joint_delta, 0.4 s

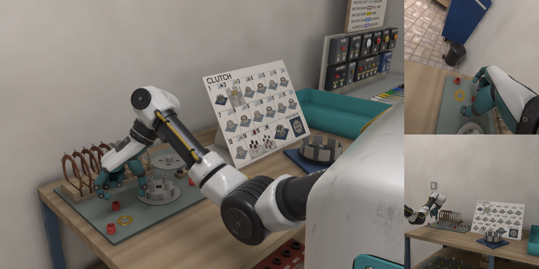R joints 49 10 79 41 -102 -47, 609 -212 77, 0 0 -100, 53 85 0, 44, tips 15 4 124, 16 81 114, 6 44 75, -10 40 66, -21 39 60. Torso joints 296. Base. Camera 31 244 512, 56 -74 -37, -80 -60 -1

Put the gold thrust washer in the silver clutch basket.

R482499468498536463483t500512491i501495493m500500499r500500500l500500500 B500500500
